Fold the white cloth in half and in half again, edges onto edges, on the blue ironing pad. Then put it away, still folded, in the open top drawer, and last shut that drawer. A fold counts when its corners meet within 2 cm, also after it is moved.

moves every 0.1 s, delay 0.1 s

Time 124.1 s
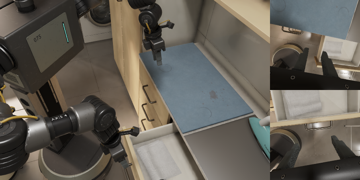C547 R491696341519598502542494409080e432605304 L528653432520598496531490405033e513567493

R504500502500502501500
hold
R500500500
hold
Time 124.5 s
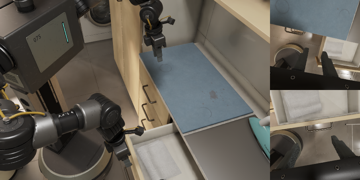C547 R493696342518598502539495408080e436605306 L528650433519598497532491406033e511564494

R501500501500500500530
R509501505500499502500
R518501510500499504500
R529502517499499506500
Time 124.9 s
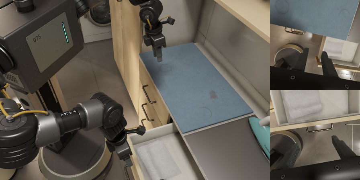C547 R495696343516599502540496409090e437605307 L528650433519598498532491406033e511564494

R536503521499500507500
R540506524499500507500
R540509524499499507500
R534516520499499506500
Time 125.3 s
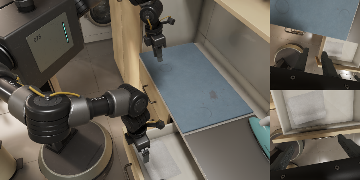C547 R509698351506600502541499409110e451606323 L528651434519598498532491406033e511564494

R527521515499500504500
R518522509499500502500
R511519506499500501500
R505512502
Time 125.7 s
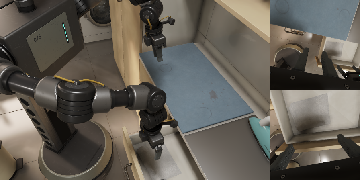C547 R519706357500600500542500409110e463613341 L528651434519598497532491406033e511564494

hold
R500500500
hold
hold
R500501500 L500501500
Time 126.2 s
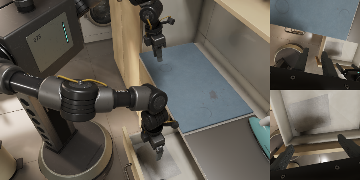C547 R520708357500600500542500409110e464616344 L528650433519598497532491406033e511564494

R500506500e500504501 L500506500e499506500
R500513500e500512501 L500513500e499513500
R500520500e500519501 L500520500e499520500
R500525499e500524500 L500525500e501524500
